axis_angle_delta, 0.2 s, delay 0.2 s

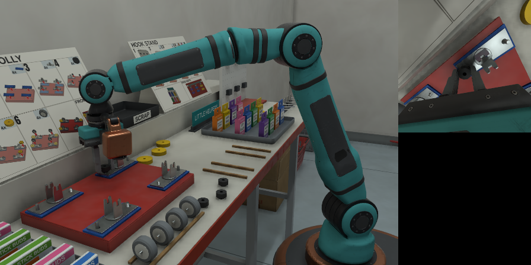R 684 458 57, 0 1 -100, -47 -88 -1, 28. Base. Camera 38 1196 447, 41 -86 -30, -90 -43 -2

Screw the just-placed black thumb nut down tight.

position: 0.0 -0.1 0.0; rotation: -0.01 0.01 -1.00 57.1; gripper: 1.7
base: 0.0 0.0 0.0
